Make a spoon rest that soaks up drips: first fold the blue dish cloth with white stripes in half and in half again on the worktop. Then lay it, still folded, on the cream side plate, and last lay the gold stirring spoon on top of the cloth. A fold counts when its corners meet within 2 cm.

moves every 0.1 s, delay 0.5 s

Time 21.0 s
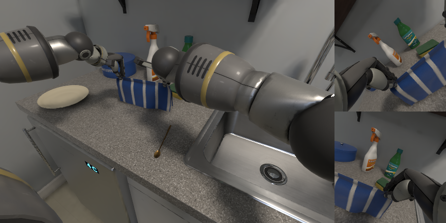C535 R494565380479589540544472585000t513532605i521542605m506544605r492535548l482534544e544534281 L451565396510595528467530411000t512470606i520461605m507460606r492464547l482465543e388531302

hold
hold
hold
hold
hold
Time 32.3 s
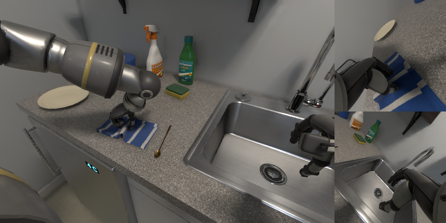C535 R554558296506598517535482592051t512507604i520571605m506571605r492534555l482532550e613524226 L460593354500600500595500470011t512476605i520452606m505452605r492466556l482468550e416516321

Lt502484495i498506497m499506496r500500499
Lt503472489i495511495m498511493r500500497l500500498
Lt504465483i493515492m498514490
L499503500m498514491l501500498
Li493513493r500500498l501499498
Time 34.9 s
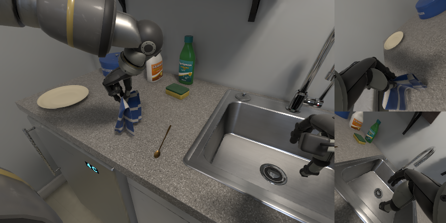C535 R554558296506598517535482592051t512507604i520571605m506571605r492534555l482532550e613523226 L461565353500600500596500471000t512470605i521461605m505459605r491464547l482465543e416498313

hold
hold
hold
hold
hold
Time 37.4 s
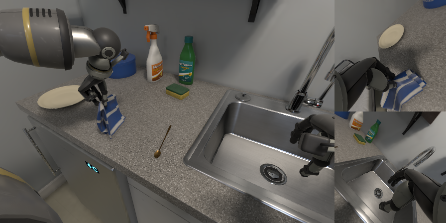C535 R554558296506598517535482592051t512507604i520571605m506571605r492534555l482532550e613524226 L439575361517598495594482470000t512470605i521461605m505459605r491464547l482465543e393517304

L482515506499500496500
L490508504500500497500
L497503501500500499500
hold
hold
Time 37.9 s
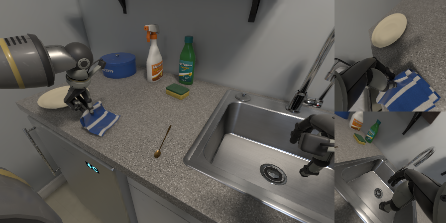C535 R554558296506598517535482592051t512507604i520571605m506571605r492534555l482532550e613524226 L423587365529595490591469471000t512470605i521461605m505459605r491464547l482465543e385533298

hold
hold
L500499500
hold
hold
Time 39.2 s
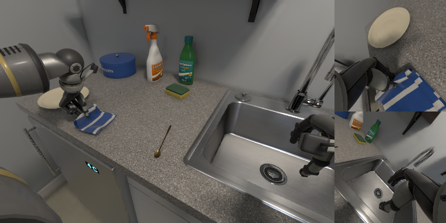C535 R554558296506598517535482592051t512507604i520571605m506571605r492534555l482532550e613524226 L420590367533594490590466471000t511470605i519460605m505459605r491464547l482465543e384535297

Lm500501500r500500502l500500501
Ll500500501
L500499500i500501500r500500501
L498497500
L495494501l501500501
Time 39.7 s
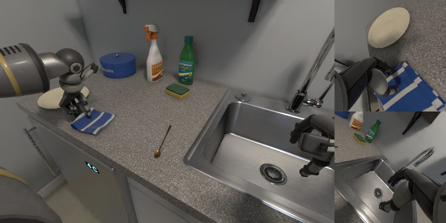C535 R554558296506598517535482592051t512507604i520571605m506571605r492534555l482532550e613524226 L420590367533594490590466471031t513482604i520439605m505438605r492466554l482467548e384535297

L493491502500500501500
L492488503501500503500
L494489502502500507500l500501500
L497492501504500512500
L500495500504500515500
L502496500505500515500
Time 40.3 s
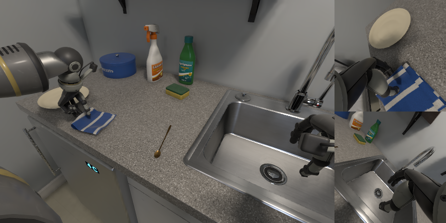C535 R554558296506598517535482592051t512507604i520571605m506571605r492534555l482532550e613524226 L419588367533594490590466471031t513483604i520440605m505439605r492466555l482467550e384536296

L502496500504500514500
L501498499503500511500e507489506
L501498500503500508500
hold
L500500500
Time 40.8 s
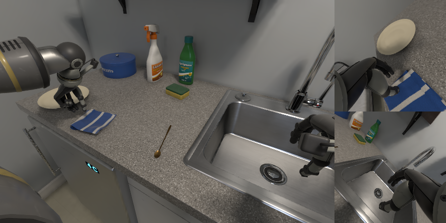C535 R554558296506598517535482592051t512507604i520571605m506571605r492534555l482532550e613524226 L416584368515599495594485470031t513483604i520440605m505439605r492466555l482468550e386531299

hold
hold
hold
L504501487500495501500
L509502474500491501500
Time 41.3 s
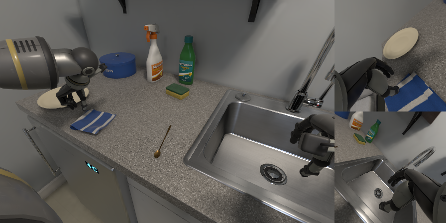C535 R554558296506598517535482592051t512507604i520571605m506571605r492534555l482532550e613524226 L416582368500600500595500470031t513483604i520440605m505439605r492466555l482468550e388527300

L514503461500487502500
L516504455500484503500
L516507457500485503500
L514511464500488502500
L510517478500492501500
L507520491
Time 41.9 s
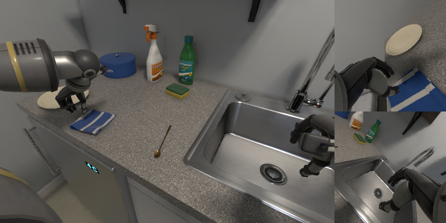C535 R554558296506598517535482592051t512507604i520571605m506571605r492534555l482532550e613524226 L418583362499600500597501476031t513483604i520440605m505439605r492466555l482468550e387528300

L505516501
L504509506
L503503508
L503501508
L503500507
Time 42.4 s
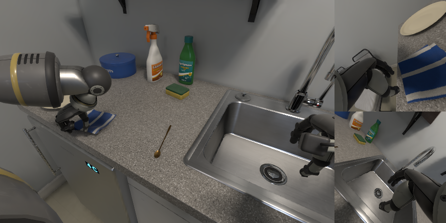C535 R554558296506598517535482592051t512507604i520571605m506571605r492534555l482532550e613524226 L426589343495600500600505499031t513483604i520440605m505439605r492466555l482468550e389527302

L502500505
L501499503
hold
hold
hold
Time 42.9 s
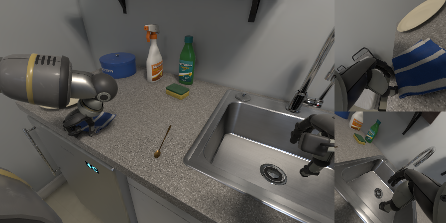C535 R554558296506598517535482592051t512507604i520571605m506571605r492534555l482532550e613524226 L428593346495600500600505499031t513483604i520440605m505439605r492466555l482468550e393522305

L499496500
L499491500500501501500
L501490502500502505500e509484505
L503492505500502509500e524472514
L504496507500502511500e532469517
L504501507500502511500
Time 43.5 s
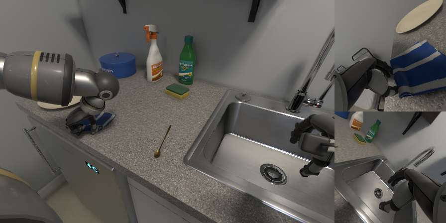C535 R554558296506598517535482592051t512507604i520571605m506571605r492534555l482532550e613524226 L428592347495600500600505499031t513483604i520440605m505439605r492466555l482468550e393522306

L502505505501502507500
L501508502
L500508500500500500500
L500506500
L500504500
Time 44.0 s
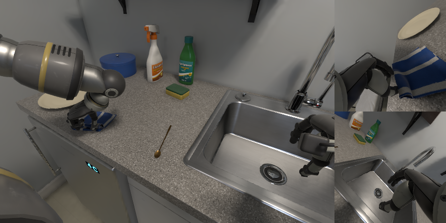C535 R554559296506598517535482592051t512507604i520571605m506571605r492534555l482532550e613524226 L429589349482598500598518496031t513483604i520440605m505439605r492466555l482468550e404511312

hold
L501501499
L503501498
L504501498
L504501498
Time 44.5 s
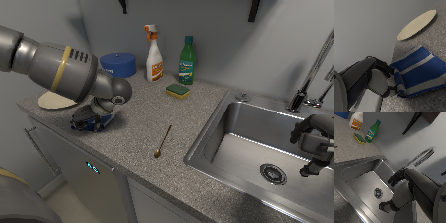C535 R554558296506598517535482592051t512507604i520571605m506571605r492534555l482532550e613524226 L429592350478598501597522495030t513482604i520440605m505439605r492466555l482468550e407512314

L504501498
L504501498
hold
Lt499503501
hold
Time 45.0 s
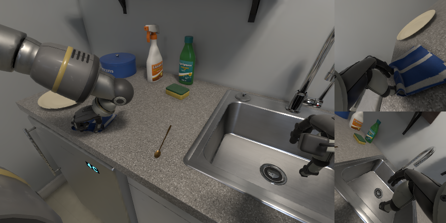C535 R554558296506598517535482592051t512507604i520571605m506571605r492534555l482532550e613524226 L430592350478598501597522495029t513481604i520440605m505439605r492466555l482468550e408511314

hold
L500500501501503504500t499508500i500496500m500497500
L500499501501507508500t499513500i500493500m500493500
L501498502501510511500t499514500i500493500m500493500
L500497502502512512500t499513500
L500498502502514510500t499511499
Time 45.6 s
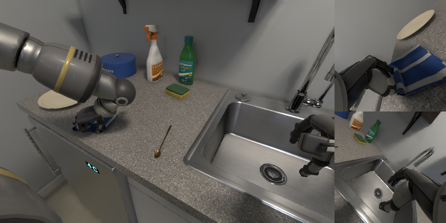C535 R554558296506598517535482592051t512507604i520571605m506571605r492534555l482532550e613524226 L432592349478598501597522495028t513480605i520440605m505439605r492466555l482468550e408511315

L500499503502516507500
R500500500 L499499503501517505500
L499500503501519503500t500503500i500501500m500501500
L500500503501519502500t501488500i499506500m500506499r500500499l500499499
L500500503500519501500t501476498i499511499m500511498r500500497l501500498
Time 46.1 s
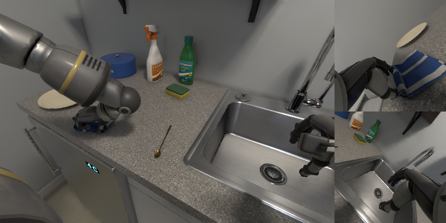C535 R554558296506598517535482592051t512507604i520571605m506571605r492534555l482532550e613524226 L431590350463592509590538479046t512491604i520432605m505432605r492466555l482468550e415508317

L500500503500519500500t502470494i499514497m500513496l501500498
L501500503499519499500t501482496i500510498m500509498l501500498e486493488
L502500503498519499500t500495499i500506500m500505500r500500498l501500498
L502500503498519498500t499505502i500501501r500500498l500500498
L502500502498518498500t499507503m500501502r500500498l500500498
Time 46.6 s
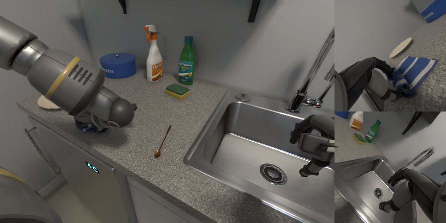C535 R554558296506598517535482592051t512507604i520571605m506571605r492534555l482532550e613524226 L431590352463590523576543452034t513484604i519438605m505438604r492466554l482467549e412506314

L501500502498518498500r500500498e489490486
L502501502497518498500t499511503i501492502m500493502r500500504l500500504
L503501503497519499500t500513502i501489501m500489501
L503501502497519499500t500514501i501487501m500487501
L503501502497518499500t500510500i500491500m500491500e497485487
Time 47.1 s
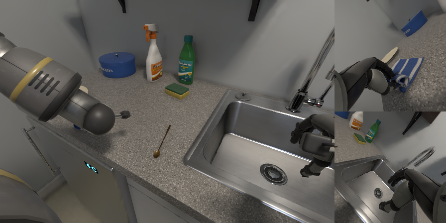C535 R554558296506598517535482592051t512507604i520571605m506571605r492534555l482532550e613523226 L432589353476592531556540427011t513471602i519448604m505447603r492466551l482467546e403502307

L503500502496518499500r500500501l500500501
L503500502496518499500
L503501501497518499500t500502500
L503501501497518499500
L503501501496518500500e496494490
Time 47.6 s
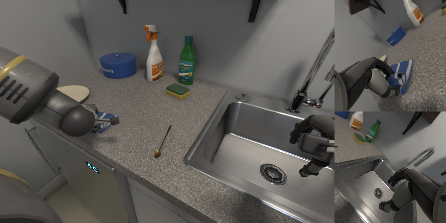C535 R554558296506598517535482592051t512507604i520571605m506571605r492534555l482532550e613524226 L434591355489594532529534410040t513487605i520434605m505434605r492466555l482467550e400496300

L503501501496518500500
L503501501497516500500
L502501500498512500500
L501500500499506500500
L501500500
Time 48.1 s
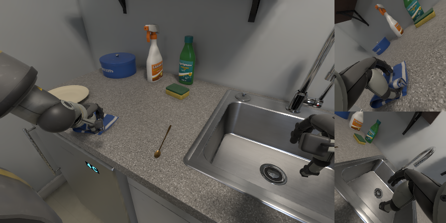C535 R554558296506598517535482592051t512507604i520571605m506571605r492534555l482532550e613524226 L436591356500596528497528404044t513489604i520432605m505432605r492466556l482467550e397492293

hold
L500500500500500500500
L500500500498500500500
L500502502492500501500
L500504504486499503500e531480515
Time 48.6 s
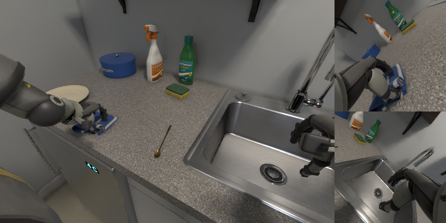C535 R554558296506598517535482592051t512507604i520571605m506571605r492534555l482532550e613524226 L437591356504597524480524405045t513489604i520432605m505432605r492466556l482467550e395492290

L501504504485499503500e538478517
L502504503488499502500
L501502502493499501500
L500501501
hold
hold
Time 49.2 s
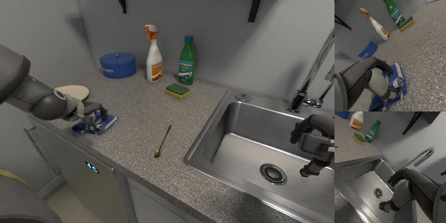C535 R554558296506598517535482592051t512507604i520571605m506571605r492534555l482532550e613524226 L437592356503599513480514403045t513489604i520432605m505432605r492466556l482467550e401488294

Lt500501500i500498500m500498500
L500502501t500505500i500493500m500493500
L500503502t500506500i500491500m500491500
Li501491500m500491500
Lt501505500i501493499
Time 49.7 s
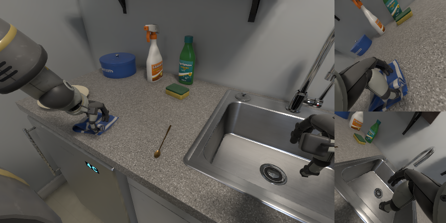C535 R554558296506598517535482592051t512507604i520571605m506571605r492534555l482532550e613524226 L437593356501600502481502402045t512490604i520433605m505432605r492466556l482467550e410483297

Lt501505500
Lt501505500
Lt501505500
Lt501505500i500501501m500500501
hold
Lt500505500i500502501m499501501
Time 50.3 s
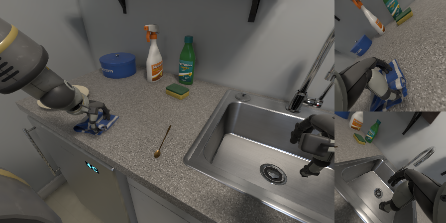C535 R554558296506598517535482592051t512507604i520571605m506571605r492534555l482532550e613524226 L438593357501600502481502402057t512493605i520423605m505423605r492466556l482467550e410483298

L500500500t500496500i499504500m500502500
L499499499t500485499i499509500m500507499r500500498l500500498
L499497497t501474496i499513499m500512498l501500498
L498493494t501476495i499514499m500513498r500500497
L498489491t501487497i500511499m500510499l501500498
L498486489t499514502i501498500m500499501r500500502l500500501
L498484489t499521504i501491501m500492502r500500502
L498484492t499522503i501487501m500488502l500500502
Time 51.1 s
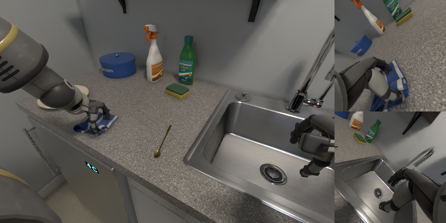C535 R554558296506598517535482592051t512507604i520571605m506571605r492534555l482532550e613524226 L437592357501600502481502402046t513487605i519429605m505428605r492466555l482467549e410483297

L499487495t500513500i500491500m500491500r500500501
L500493497t500507500i500495500m500495500
L500498499
hold
hold
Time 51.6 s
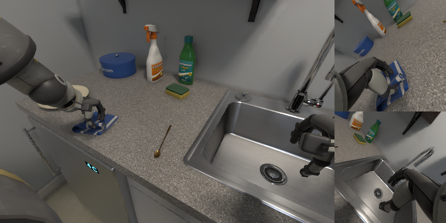C535 R554558296506598517535482592051t512507604i520571605m506571605r492534555l482532550e613524226 L436586352501600502481502402040t513486604i520433605m505433605r492466555l482467549e411476290

L498500502500496500500t500498500i500501500m500502500
L496500503500491500500t500495500i500505500m500505500
L495500504500486500500t500491500i500508500m500508500
L494500505500483500500t500489500i500510500m500510500e513496506
L493500505500482500500t500498500i500501500m500502500e512498506
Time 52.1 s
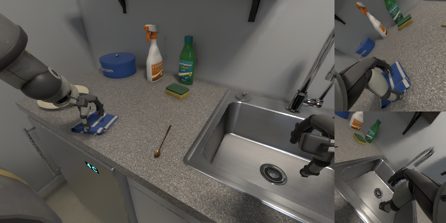C535 R554558296506598517535482592051t512507604i520571605m506571605r492534555l482532550e613524226 L436583351501600502481502402057t513496605i520426605m505426605r492466555l482467550e411475288

L492501505499482500500t501489498i499506499m500506498r500500499l500500499e511499507
L492501506499482500500t500499500i500503500m500503500r499500500l500500501e511499507
L493500506500482500500t500497500i500505500m500504500e511499507
L492500505500482500500t500493499i500504500m500504500r500500499l500499500e509501506
L492500505500482500500t499500500i500501500m500501500r501500500l501500500e506502506
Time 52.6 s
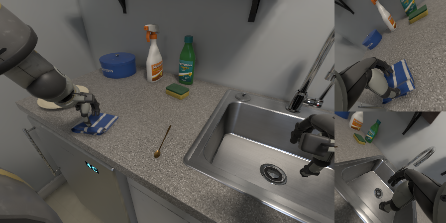C535 R554558296506598517535482592051t512507604i520571605m506571605r492534555l482532550e613524226 L433583353500600502507502400038t513486605i520435605m505436605r492466555l482467550e417473291

L492500506500481500500t500495499i500503499m500503499l500500499e505503507
L493500505500481500500t500503500i500499500m500499500r500500501l500501500e503504507
L493500505500482500500e499506507
L493501505499482500500t500503501m500498501e495508506
L492501506499482500500e492509506
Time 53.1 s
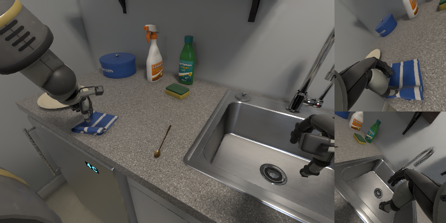C535 R554558296506598517535482592051t512507604i520571605m506571605r492534555l482532550e613524226 L429583356500600501539501408026t513479604i520440605m505441605r492466555l482467550e422473294

L493500506500482500500e490511506
L493500505500482500500l500499500e488512506
L492500505500482500500e487514507
L492500506500482500500e487515507
L492500505500482500500e487517508
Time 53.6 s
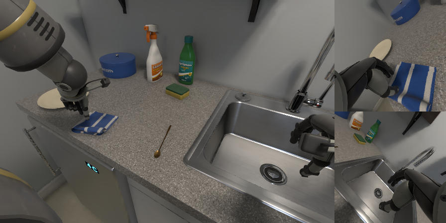C535 R554558296506598517535482592051t512507604i520571605m506571605r492534555l482532550e613524226 L425583359500600500568500427030t513482604i520439605m505439605r492466556l482468550e421476297

L493501505499482500500e488517508
L493500505500482500500e489517508
L494501504500485500500e489516506
L495500504500488500500e494511505
Le499506504
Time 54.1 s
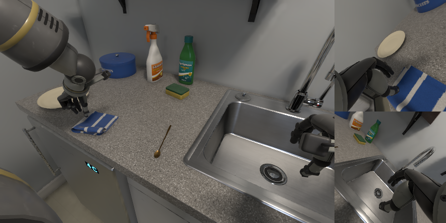C535 R554558296506598517535482592051t512507604i520571605m506571605r492534555l482532550e613524226 L421583362500600500588500453030t513482605i520439605m505439605r492466556l482467550e414484301

L499500501
L500500500500500500500
L500500500
L501502500
L504510500500499500500
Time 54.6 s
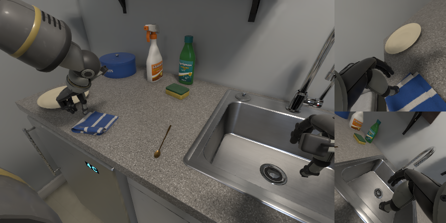C535 R554558296506598517535482592051t512507604i520571605m506571605r492534555l482532550e613524226 L418583364500600500597500476030t513482605i520439605m505439605r492466556l482467550e410490304

L507518500500498500500
L506522500500498500500
L502520500
L500513500
L499508500
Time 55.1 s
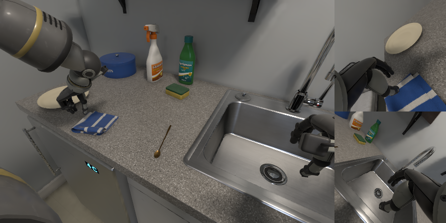C535 R554558296506598517535482592051t512507604i520571605m506571605r492534555l482532550e613524226 L419585364500600500597500476030t513482605i520439605m505439605r492466556l482467550e410491305

L500506499
hold
L500505500
L499504500
hold
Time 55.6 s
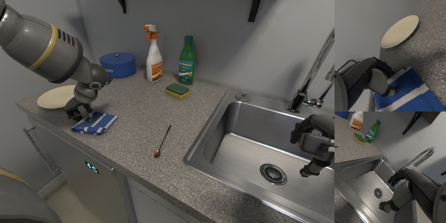C535 R554558296506598517535482592051t512507604i520571605m506571605r492534555l482532550e613524226 L420593364500600500598500478030t512482605i520439605m505439605r492466556l482467550e412496309

hold
Lt502501500
hold
hold
L500503499t501497500i500503500m500504500
L501503499t501496500i500504500m500505500
